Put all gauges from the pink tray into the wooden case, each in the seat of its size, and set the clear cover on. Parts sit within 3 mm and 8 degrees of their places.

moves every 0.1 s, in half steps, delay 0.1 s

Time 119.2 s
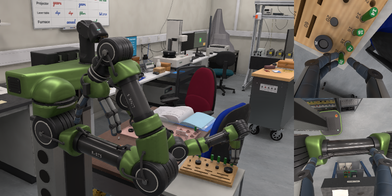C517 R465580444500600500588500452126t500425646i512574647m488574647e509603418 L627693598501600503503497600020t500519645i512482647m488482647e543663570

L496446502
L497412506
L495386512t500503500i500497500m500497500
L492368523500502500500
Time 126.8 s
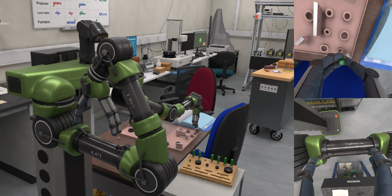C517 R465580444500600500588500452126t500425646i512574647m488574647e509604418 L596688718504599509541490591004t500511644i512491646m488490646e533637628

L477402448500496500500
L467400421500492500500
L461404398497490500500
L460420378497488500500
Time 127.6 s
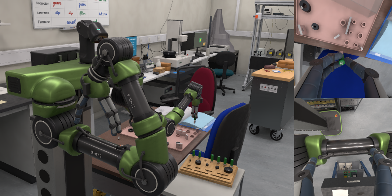C517 R465580444500600500588500452126t500425646i512574647m488574647e509604418 L587663686504599509531490594004t500511644i512491646m488490646e529657613

L483488345496486499500
L492496345497486500500
L497502344496486502500
L504508346496486502500m500509496
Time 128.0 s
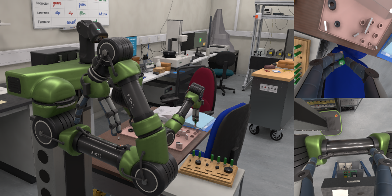C517 R465580444500600500588500452126t500425646i512574647m488574647e509604418 L586662665504600509525490596004t500511644i512491646m488490646e528665601

L511518347496488502500
L516528348497488500500
L519540351497488500500
L520552358497488500500
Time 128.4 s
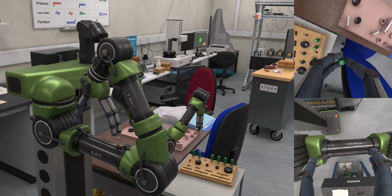C517 R465580444500600500588500452126t500425646i512574647m488574647e509603418 L588665642504600508518492598003t500511644i512491646m488490646e528671588

L523564366497490500500
L521578383497492500500
L518588405497492500500
L512586434
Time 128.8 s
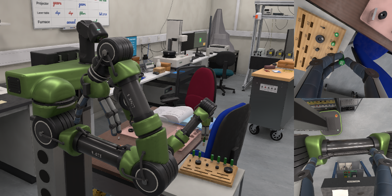C517 R465580444500600500588500452126t500425646i512574647m488574647e509603418 L592676621503600507513493599003t500511644i512491646m488490646e523676577

L507574460
L502550480
L500526492
hold
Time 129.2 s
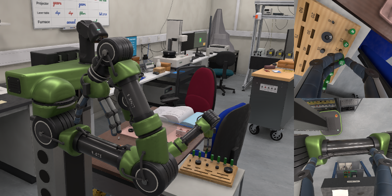C517 R465580444500600500588500452126t500425646i512574647m488574647e509603418 L593687615503600506511493599003t500511644i512491646m488490646e519678574

hold
hold
hold
L497504500499500499500
L497510500
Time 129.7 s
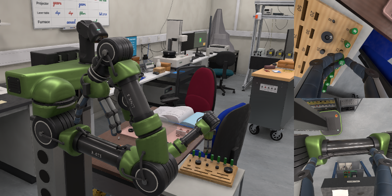C517 R465580444500600500588500452126t500425646i512574647m488574647e509603418 L593688614503600506511494599003t500511644i512491646m488490646e519678574

L497516500
L497516500
L497516500
L497516500
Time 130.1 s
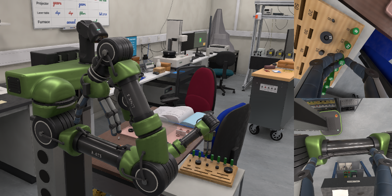C517 R465580444500600500588500452126t500425646i512574647m488574647e509603418 L593691615504600506511494599003t500511644i512491646m488490646e517679573

L497518500
L497518500
hold
hold
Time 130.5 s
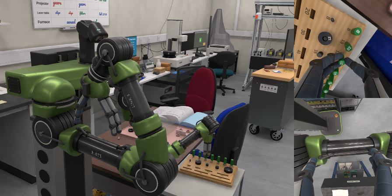C517 R465580444500600500588500452126t500425646i512574647m488574647e509603418 L593694615503600505511494599003t500511644i512491646m488490646e516680573

L499500499
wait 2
Lt500496499i500503499m500505498
Lt500501500i500501500m500501500
Lt500501500i500498500m500498500
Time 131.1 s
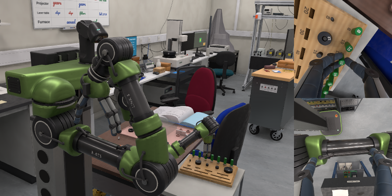C517 R465580444500600500588500452126t500425646i512574647m488574647e509603418 L593694614504600506511494599004t500511645i512490646m488490646e516680573

Lt500502500i500497500m500497500
Lt500503500i500496500m500496500
Lt500505500i500494500m500494500
Lt500505500i500494500
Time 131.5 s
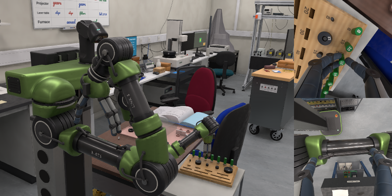C517 R465580444500600500588500452126t500425646i512574647m488574647e509603418 L593694614504600505511494599011t500515645i512487646m488486647e516680573

hold
Lt500502501
hold
hold
hold
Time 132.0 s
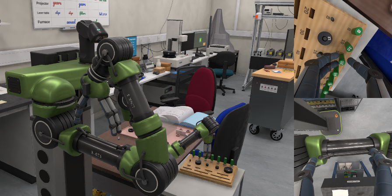C517 R465580444500600500588500452126t500425646i512574647m488574647e509603418 L593694614504600505511494599020t500519646i512482646m488482647e516680573

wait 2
L497486500
L496464502
L495434512500500497500
L493406529500498497500
L486392553498496496500
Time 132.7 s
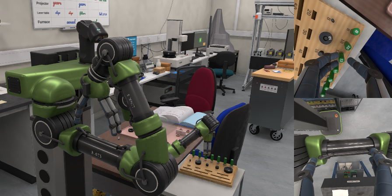C517 R465580444500600500588500452126t500425646i512574647m488574647e509603418 L593686616504600505511494599020t500519646i512482646m488482647e519678575

L481390576500494494500
L478398597498494493500t500497499i500501500m500502500
L476408611500492492500t500494498i500503499m500504499
L476420623500492492500t500498499i500501500m500501499
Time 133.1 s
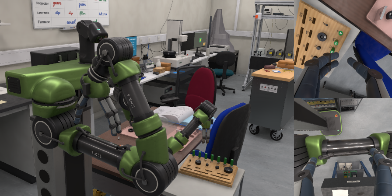C517 R465580444500600500588500452126t500425646i512574647m488574647e509603418 L591672627507600505508494600018t500518645i512482646m488483647e526673583

L476430631498490490500t500502500m500499500
L479442637500490489500t500503501
L482452642500488489500m500499501
L485464645500488489500
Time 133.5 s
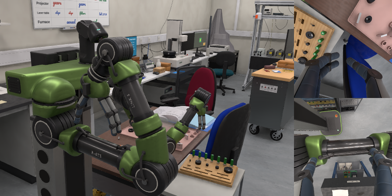C517 R465580444500600500588500452126t500425646i512574647m488574647e509603418 L588661648512599504502495600018t500518645i512483646m488483646e529667596

L491472647501488487500
L497482647501488487500
L502490647501488484500
L508498647501488484500
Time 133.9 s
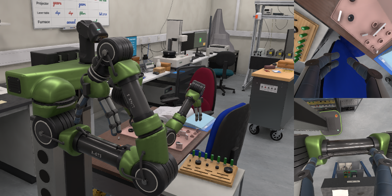C517 R465580444500600500588500452126t500425646i512574647m488574647e509603418 L587657674519598505495496600018t500518645i512483646m488483647e530659609

L514506647501488484500
L522516644502488486500
L529528642502486486500
L536542635502488486500
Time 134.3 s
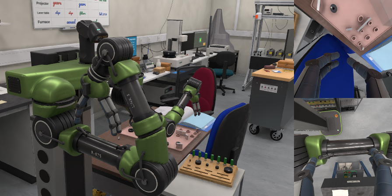C517 R465580444500600500588500452126t500425646i512574647m488574647e509604418 L590659694525597506489497599018t500518645i512483646m488483647e530650620

L540556627502488486500
L539572613504490487500
L537586595504490490500
L529590568503492491500
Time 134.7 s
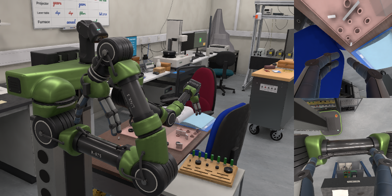C517 R465580444500600500588500452126t500425646i512574647m488574647e508604418 L596668714530595508483498598018t500518645i512483646m488483647e531638628

L520584543
L511566521504498496500
L504540507
hold
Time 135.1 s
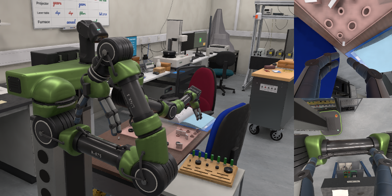C517 R465580444500600500588500452126t500425646i512574647m488574647e508604418 L599680722533594509480497598018t500518645i512483646m488483647e532633631

L500506500501500499500
L499502499
hold
hold
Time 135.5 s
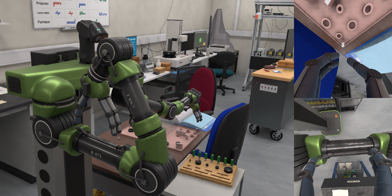C517 R465580444500600500588500452126t500425646i512574647m488574647e508604418 L600682722533594510480497598018t500518645i512483646m488483647e532634631

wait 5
L497502500
L496524499501500496500
L496548499501500490500
L494564497502500486500
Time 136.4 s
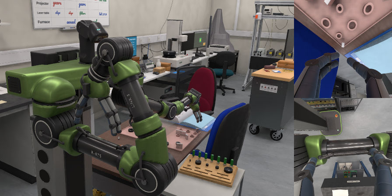C517 R465580444500600500588500452126t500425646i512574647m488574647e508604418 L600684722534593510480497598018t500518645i512483646m488483647e532635630

L496564499502500486500
L496546499
hold
hold
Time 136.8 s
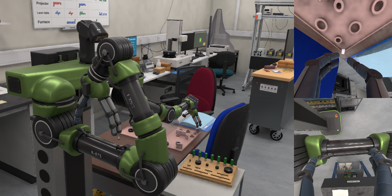C517 R465580444500600500588500452126t500425646i512574647m488574647e508604418 L600694722540591511480497598018t500518645i512483646m488483647e529639629

hold
hold
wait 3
L496496499
hold
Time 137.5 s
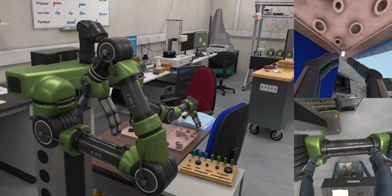C517 R465580444500600500588500452126t500425646i512574647m488574647e509604418 L599694722540591511480497598018t500518645i512483646m488483647e529640629

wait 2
L497514500501500499500
L497530500
L499540499
L499536499
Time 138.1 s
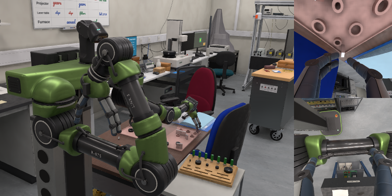C517 R465580444500600500588500452126t500425646i512574647m488574647e508604418 L599697722541591512480497598018t500518645i512483646m488483647e529639629

L497524497
hold
hold
Lt500496500i500503500m500505500
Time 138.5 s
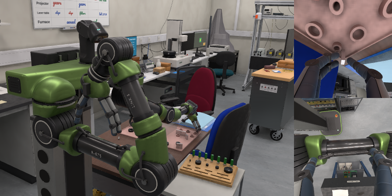C517 R465580444500600500588500452126t500425646i512574647m488574647e508604418 L600701722541590512480497598018t500518645i512483646m488483647e529639629

Li500504501
Lt500495500m500506499
Lt500495500i500505500m500506500
Lt500495500i500506500m500505500
